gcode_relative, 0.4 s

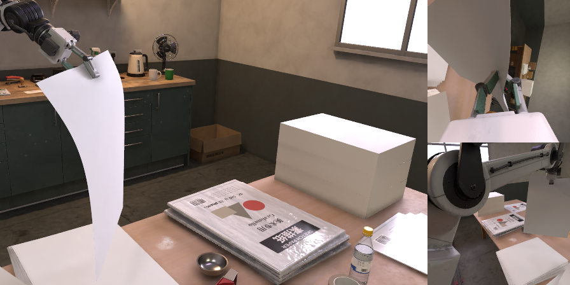R 911 324 1437, 71 42 -56, 47 32 82, 2. Base. Camera 1927 -193 1649, -68 66 -32, 68 73 6

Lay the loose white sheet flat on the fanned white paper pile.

G91 G1 X52.3 Y0.7 Z-27.2 A1.8 B-2.6 C-16.0 S0.5
